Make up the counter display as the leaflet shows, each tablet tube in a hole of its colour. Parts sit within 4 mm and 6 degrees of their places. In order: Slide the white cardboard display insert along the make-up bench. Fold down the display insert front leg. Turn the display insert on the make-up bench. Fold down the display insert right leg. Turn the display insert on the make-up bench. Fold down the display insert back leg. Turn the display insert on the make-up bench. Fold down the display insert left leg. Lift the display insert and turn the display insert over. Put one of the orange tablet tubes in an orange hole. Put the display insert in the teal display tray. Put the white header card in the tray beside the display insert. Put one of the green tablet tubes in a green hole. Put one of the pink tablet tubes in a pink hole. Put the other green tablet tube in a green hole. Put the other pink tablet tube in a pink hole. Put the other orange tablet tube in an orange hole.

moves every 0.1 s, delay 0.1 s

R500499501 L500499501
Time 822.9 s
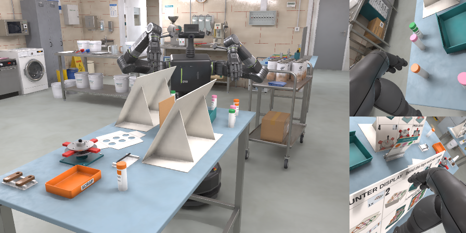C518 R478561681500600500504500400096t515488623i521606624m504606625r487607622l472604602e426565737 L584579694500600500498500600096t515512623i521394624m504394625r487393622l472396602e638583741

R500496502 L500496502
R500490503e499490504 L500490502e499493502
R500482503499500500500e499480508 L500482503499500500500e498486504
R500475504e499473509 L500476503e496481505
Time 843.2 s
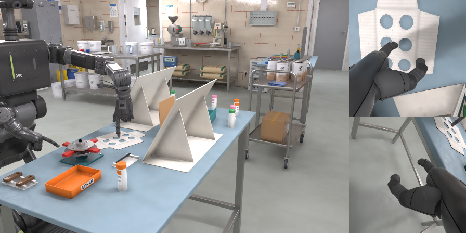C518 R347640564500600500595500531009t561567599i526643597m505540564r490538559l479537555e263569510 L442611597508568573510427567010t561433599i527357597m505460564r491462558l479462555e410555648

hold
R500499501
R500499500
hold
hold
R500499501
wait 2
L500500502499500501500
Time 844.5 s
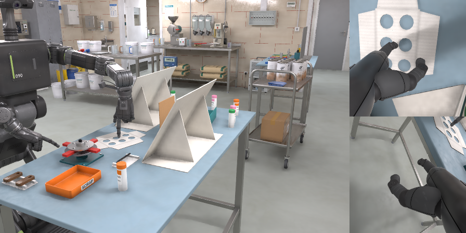C518 R347640563500600500595500531009t561567599i526643597m505540564r490538559l479537555e263569510 L442613598506570571512429569010t561433599i527357597m505460564r491462558l479462555e411555649

L502504503497500504500
L502504503497500504500
L501504502497500504500
L501503502
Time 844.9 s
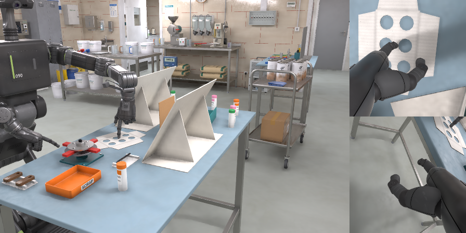C518 R347640563500600500595500531009t561567599i526643597m505540564r490538559l479537555e263569510 L443615598501573568517433572010t561433599i527357597m505460564r491462558l479462555e410557649

L500502502
L500501501
L500502501
L500502501
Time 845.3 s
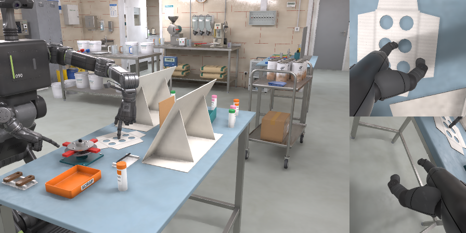C518 R347640563500600500595500531009t561567599i526643597m505540564r490538559l479537555e263569510 L443616598500574567518434573010t561433599i527357597m505460564r491462558l479462555e410558649

L500499501i499499500
Li499500500
Li498500500
hold
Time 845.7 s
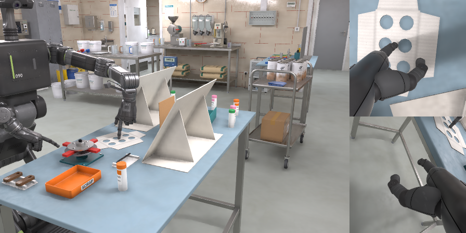C518 R347640563500600500595500531009t561567599i526643597m505540564r490538559l479537555e263569510 L443616598500574567518434573010t561433599i527356597m505460564r491462558l479462555e410558649

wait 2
Li501500500
L500500502
Li502500501
L499500502i502500501
Li502501501
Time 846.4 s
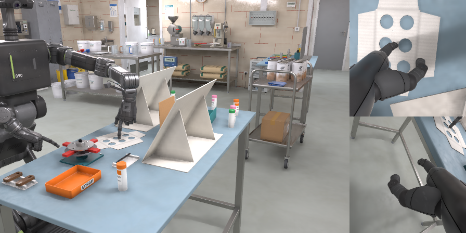C518 R347640563500600500595500531009t561567599i526643597m505540564r490538559l479537555e263569510 L444616598500574567517434573010t561433599i527356597m505460564r491462558l479462555e410558649

L495500503
L490500504i501495493
L483500507i500495493
L477500508i499495493
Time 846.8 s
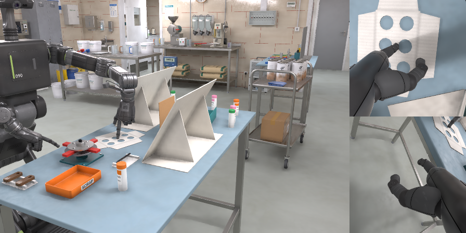C518 R347640563500600500595500531009t561567599i526643597m505540564r490538559l479537555e263569510 L441616599500575567517434573010t561433599i528356597m505460564r491462558l479462555e411558651

L474500509i499495493
L474500510i499495493
L474500510i500495493
L474500510i500501500
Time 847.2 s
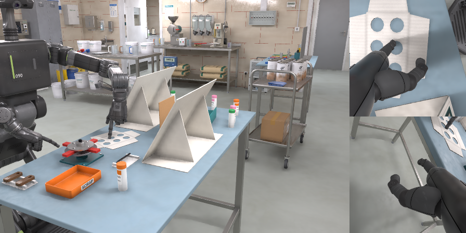C518 R347640563500600500595500531009t561567599i526643597m505540564r490538559l479537555e263569510 L431617602501574567517434573013t561433599i526351589m505460564r491462558l479462555e413561660

L474500510i501504505
L475500511i502504506
L474501512i502500501
L474501512i503496494
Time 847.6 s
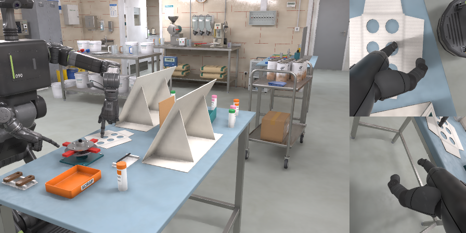C518 R347640563500600500595500531009t561567599i526643597m505540564r490538559l479537555e263569510 L421617606501575567517434573011t561433599i526354595m505460564r491462558l479462555e414563667

L475501512i504496493
L475501512i504496493
L479500511i502496493
L483500509i501496492
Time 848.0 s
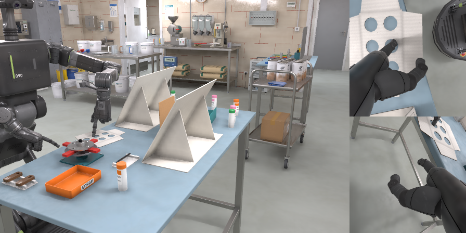C518 R347640563500600500595500531009t561567599i526643597m505540564r490538559l479537555e263569510 L411617610501575567517434573013t561433599i529351590m505460564r491462558l479462555e414566673

L490500506i499496493
Li497497495
Li496499498
Li496501502
Li496504506
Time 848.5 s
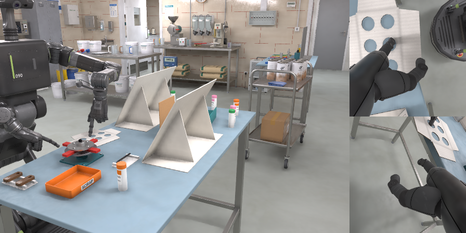C518 R347640563500600500595500531009t561567599i526643597m505540564r490538559l479537555e263569510 L408617612500574567517434573014t561433599i527349586m505460564r491462558l479462555e414567675

Li498505507
Li500508511
Li503512514
L500501502i504514515
L500502502i505513514
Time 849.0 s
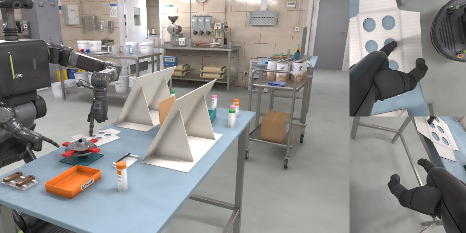C518 R347640563500600500595500531009t561567599i526643597m505540564r490538559l479537555e263569510 L408617611500575566518435574010t561433599i526356596m505460564r491462558l479462555e414567675

Li503512511
L500502503i501507506
Li499497496
L500501504i494494492
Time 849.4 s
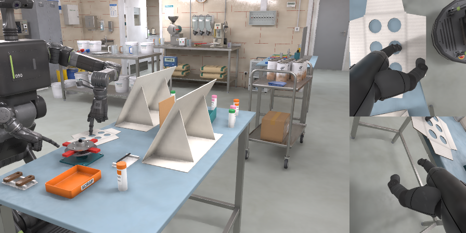C518 R347640563500600500595500531009t561567599i526643597m505540564r490538559l479537555e263569510 L408617611500576565517436575007t561433599i530363604m505460564r491462558l479462555e414567675

Li491491490
L500499502i488490486
L500494500i490491488
L500491500500499499500i497495493
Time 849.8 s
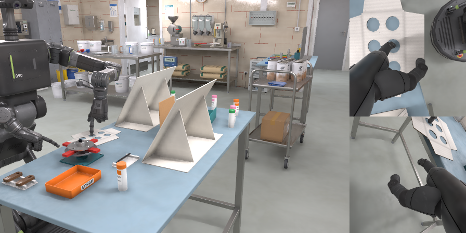C518 R347640563500600500595500531009t561567599i526643597m505540564r490538559l479537555e263569510 L408617612500575567518434573012t561433599i520353591m505460564r491462558l479462555e414567675

L499490499497498498500i506502504
L500493497493497497500i508506510
L502496490491496496500i507506509
L505500484491495496500
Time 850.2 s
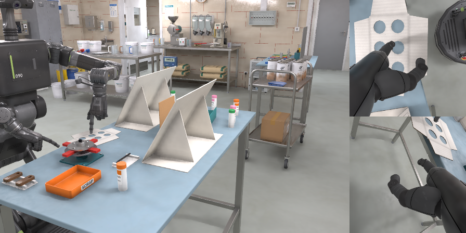C518 R347640563500600500595500531009t561567599i526643597m505540564r490538559l479537555e263569510 L408614610500578562513438578012t561433599i524353593m505460564r491462558l479462555e415565676

L506502480492496496500i502502502
L506502480493497497500
L505501484495497497500
L503500489497498498500
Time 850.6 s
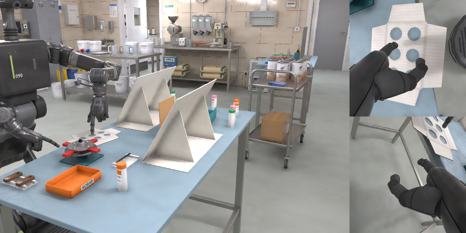C518 R347640563500600500595500531009t561567599i526643597m505540564r490538559l479537555e263569510 L410615602501584554506446584010t561433599i527356597m505460564r491462558l479462555e414566675

hold
L500499499499500500500
L500499501
hold
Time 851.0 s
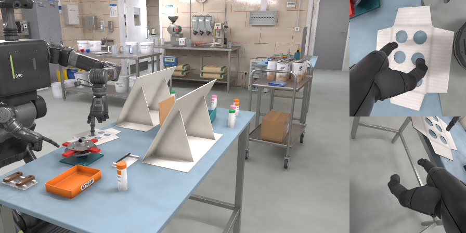C518 R347640563500600500595500531009t561567599i526643597m505540564r490538559l479537555e263569510 L411615600502585552505448585010t561433599i527356597m505460564r491462558l479462555e414567673

Lt501500500
Lt503498499m500501503
Lt504486491m500500526r500503513l501501503
Lt502472481m499465558r498490545l499499524
Lt491467477m499406549r494441561l490473548
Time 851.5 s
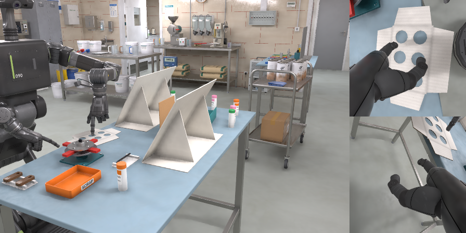C518 R347640563500600500595500531009t561567599i526643597m505540564r490538559l479537555e263569510 L411615600501585552505448585006t564430598i527356597m505462570r491463560l479463555e414567673

Lt491475480m499388511r492396530l481427536
Lr494407501l480419510
Lt498496497m500477487l487446490
Lt500501502i500503504r500487490l498481489
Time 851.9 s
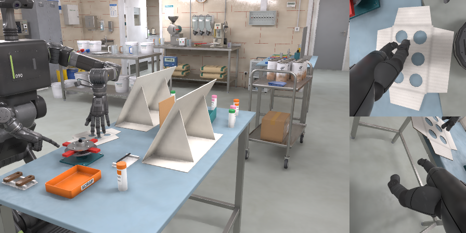C518 R347640563500600500595500531009t561567599i526643597m505540564r490538559l479537555e263569510 L411615600501585552505448585027t558397573i527356597m504355610r483374613l462402602e414567673

Lt499508510i501510511m500538520r501512508l500497498
Lt492515516i502523519m501587504r504566514l506530513
Lt483520518i502527519m501600461r507599482l515571499
Lt479518512i502517511m501569442r506583449l518576466
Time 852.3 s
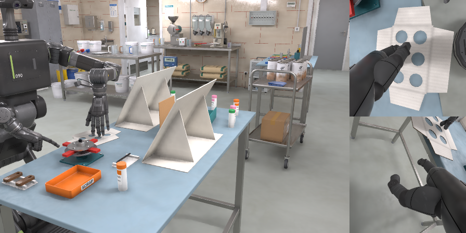C518 R347640563500600500595500531009t561567599i526643597m505540564r490538559l479537555e263569510 L411615600501585552505448585009t555403583i528366607m504392626r484381616l460389595e414567673

Lt483510505i500510505r504538441l509548453
Lt491502499i500507503l505513466
Lt497503501i499506503m500500493l504500490
Lm500499495r500500497l501499495
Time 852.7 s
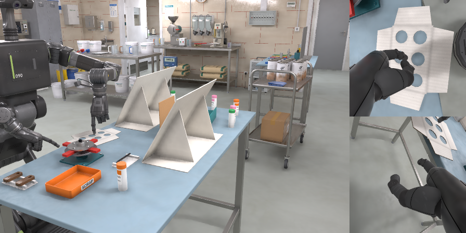C518 R347640563500600500595500531009t561567599i526643597m505540564r490538559l479537555e263569510 L411615600501585552505448585000t533419594i529386620m505460569r490463562l477463560e414567673

L500502501l501499495
L500504501t500502500l500498497
L499505501l500500499
L499505501
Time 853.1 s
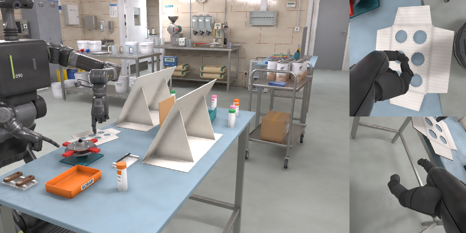C518 R347640563500600500595500531009t561567599i526643597m505540564r490538559l479537555e263569510 L411616600501585552505448585000t533422595i529390621m505460564r490463559l478462555e414567673

L500504501
L500503501
L500502501
L500502501
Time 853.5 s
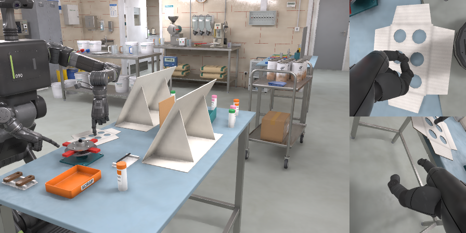C518 R347640563500600500595500531009t561567599i526643597m505540564r490538559l479537555e263569510 L411618600501585552505448585000t533422594i529390621m505460564r490463559l478463555e414568673

L500502501
L500502501
hold
L500502502
hold
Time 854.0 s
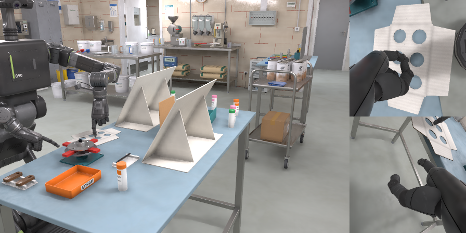C518 R347640563500600500595500531009t561567599i526643597m505540564r490538559l479537555e263569510 L411619600501586551505449586000t533422594i529391622m505460564r490463559l478463555e413568673

hold
hold
Li501499499
hold
L500502502i501498499
hold
L499502502
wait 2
R499499508500503501500
R498498516500506502500
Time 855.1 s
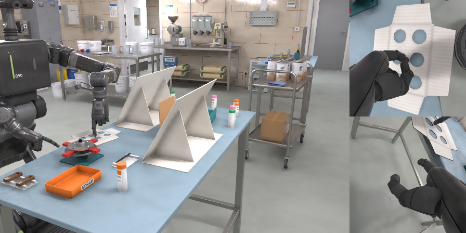C518 R347640563500600500595500530009t561567599i526643597m505540564r490538559l479537555e263569510 L411619600501586551505449586000t533422594i529391621m505460564r490463559l478463555e413569674

R498497527499510503500 Li500497499
R498496535499513504500
R499496539499515505500
R503496539499515505500 Li501497499
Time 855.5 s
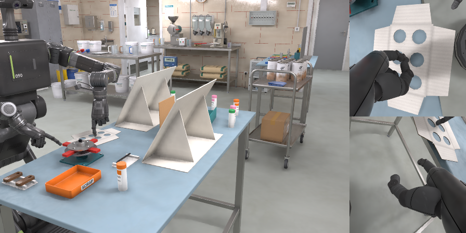C518 R346639574495600500599505516009t561567599i527643597m505540564r490538559l479537555e267577512 L411619600501586551505449586000t533422594i528391621m505460564r490463559l478463555e413569674

R510497536499510503500e540533519
R518498533e551515512
R525500527e553505509 Li501497499
R529500522
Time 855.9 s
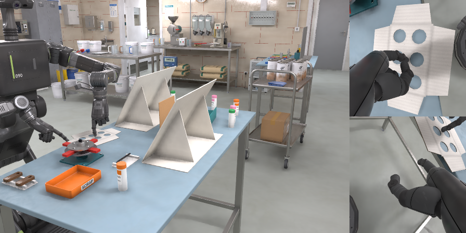C518 R351638588492600500600508504009t561567599i527643597m505540564r490538559l479537555e283589519 L411619600502586551505449586000t533422594i529390621m505460564r490463559l478463555e413569674

R526500515
R520498508
R511497503
R504495501 L499501501
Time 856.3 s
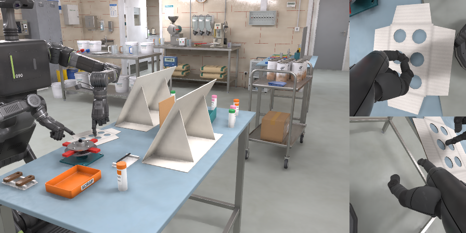C518 R360638593491600499600509504009t561567599i527643597m505540564r490538559l479537555e297591523 L411619600501586551505449586000t533422594i529390621m505460564r490463559l478463555e413569674

R501491499
R501487498 L499502501
R502485497i500501498
R503485497i500503497
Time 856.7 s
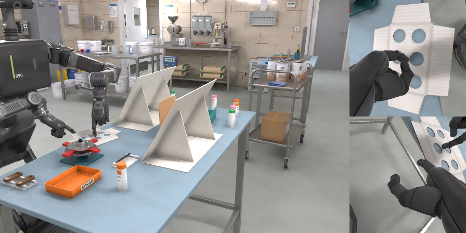C518 R361635593491600499600509504009t561567599i527642598m505540564r490538559l479537555e299590523 L411619600501586551505449586000t533422594i529390621m505460564r490463559l478463555e413569674

R505485496i499505495
R507486494i499506493
R507487494i498505493
R507487494i497505492
